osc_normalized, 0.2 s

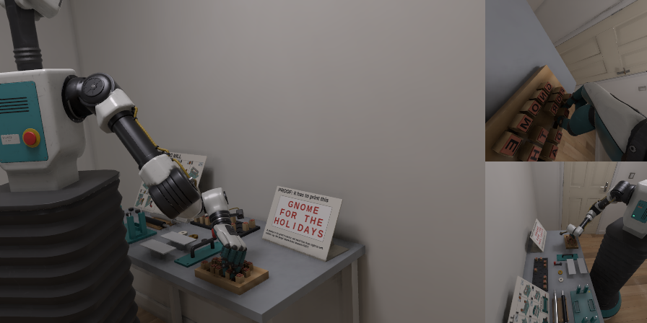R 73 -461 39, -32 23 -92, -58 -81 0, 5, tips 16 33 124, 17 60 126, 7 45 63, -10 43 56, -22 42 51. Base. Camera -1044 -725 595, 97 17 -20, 16 -98 -8

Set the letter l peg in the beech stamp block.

[0.001, -0.002, -0.002, 0.000, 0.000, 0.000, 1.00, 0.000, 0.000, 0.000, 0.000, 0.000, 0.000, 0.000, 0.000, 0.000, 0.000, 0.000, 0.000, 0.000, 0.000, 0.000, 0.000, 0.000, 0.000]
